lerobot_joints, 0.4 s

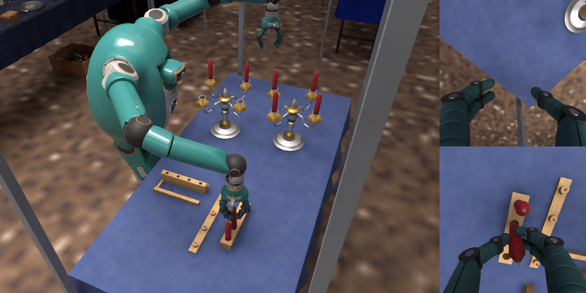R joints 67 80 -77 72 -81 70 5, 469 -525 863, 1 -1 -100, -100 0 -1, 9, tips 0 -12 144, 12 11 146, -12 16 146. L joints 89 71 -71 71 -82 95 -137, 532 393 1048, 0 0 -100, -92 -39 0, 60, tips 0 39 145, 12 -38 147, -12 -38 147. Torso joints 487. Base. Camera 550 -1329 1883, -12 74 -66, 99 14 -2
{"right_j1.pos": 66.6, "right_j2.pos": 80.1, "right_j3.pos": -77.1, "right_j4.pos": 72.0, "right_j5.pos": -81.0, "right_j6.pos": 69.8, "right_j7.pos": 5.0, "right_grip.pos": 7, "right_thumb_x.pos": 0.0, "right_thumb_y.pos": -12.0, "right_thumb_z.pos": 144.4, "right_index_x.pos": 11.5, "right_index_y.pos": 11.4, "right_index_z.pos": 146.0, "right_middle_x.pos": -11.5, "right_middle_y.pos": 16.2, "right_middle_z.pos": 146.3, "left_j1.pos": 89.0, "left_j2.pos": 71.1, "left_j3.pos": -70.6, "left_j4.pos": 71.4, "left_j5.pos": -82.2, "left_j6.pos": 95.3, "left_j7.pos": -136.6, "left_grip.pos": 48, "left_thumb_x.pos": 0.0, "left_thumb_y.pos": 39.2, "left_thumb_z.pos": 145.2, "left_index_x.pos": 11.5, "left_index_y.pos": -37.8, "left_index_z.pos": 146.6, "left_middle_x.pos": -11.5, "left_middle_y.pos": -37.8, "left_middle_z.pos": 146.7, "t1.pos": 486.8, "forward.pos": 0.0, "left.pos": 0.0, "turn_left.pos": 0.0}

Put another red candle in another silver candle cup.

{"right_j1.pos": 68.6, "right_j2.pos": 81.8, "right_j3.pos": -76.2, "right_j4.pos": 73.0, "right_j5.pos": -80.7, "right_j6.pos": 72.8, "right_j7.pos": 5.2, "right_grip.pos": 0, "right_thumb_x.pos": 0.0, "right_thumb_y.pos": 10.8, "right_thumb_z.pos": 131.7, "right_index_x.pos": 11.5, "right_index_y.pos": -6.4, "right_index_z.pos": 137.3, "right_middle_x.pos": -11.5, "right_middle_y.pos": -3.7, "right_middle_z.pos": 137.3, "left_j1.pos": 89.0, "left_j2.pos": 71.1, "left_j3.pos": -70.6, "left_j4.pos": 71.4, "left_j5.pos": -82.2, "left_j6.pos": 95.3, "left_j7.pos": -136.6, "left_grip.pos": 48, "left_thumb_x.pos": 0.0, "left_thumb_y.pos": 39.4, "left_thumb_z.pos": 145.2, "left_index_x.pos": 11.5, "left_index_y.pos": -38.2, "left_index_z.pos": 146.6, "left_middle_x.pos": -11.5, "left_middle_y.pos": -38.2, "left_middle_z.pos": 146.8, "t1.pos": 486.8, "forward.pos": 0.0, "left.pos": -0.2, "turn_left.pos": 0.0}
